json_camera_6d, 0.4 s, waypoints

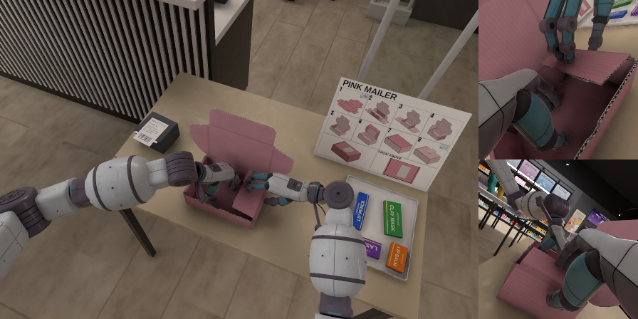R 65 111 1014, -55 26 79, -73 -60 -31, 56, tips 22 20 153, 30 96 155, 6 96 154. L -55 112 1094, 2 60 80, -77 52 -37, 54, tips 21 -21 153, 30 -95 154, 6 -95 154. Base. Camera 993, 3 -56 -83
{"right": {"position": [0.065, 0.111, 1.014], "rotation": [-0.396, 0.755, -0.523, -0.734, -0.602, -0.313], "gripper": 0.056, "thumb": [0.022, 0.020, 0.153], "index": [0.030, 0.096, 0.155], "middle": [0.006, 0.096, 0.154]}, "left": {"position": [-0.055, 0.112, 1.094], "rotation": [0.638, 0.608, -0.472, -0.770, 0.521, -0.369], "gripper": 0.054, "thumb": [0.021, -0.021, 0.153], "index": [0.030, -0.095, 0.154], "middle": [0.006, -0.095, 0.154]}, "base": [0.000, 0.000, 0.000]}

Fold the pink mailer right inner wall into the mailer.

{"right": {"position": [0.068, 0.114, 1.019], "rotation": [-0.386, 0.755, -0.530, -0.764, -0.584, -0.274], "gripper": 0.046, "thumb": [0.022, 0.025, 0.153], "index": [0.030, 0.090, 0.155], "middle": [0.006, 0.091, 0.154]}, "left": {"position": [-0.057, 0.120, 1.102], "rotation": [0.631, 0.608, -0.482, -0.776, 0.510, -0.372], "gripper": 0.054, "thumb": [0.022, -0.021, 0.153], "index": [0.030, -0.095, 0.154], "middle": [0.006, -0.096, 0.155]}, "base": [0.000, 0.000, 0.000]}
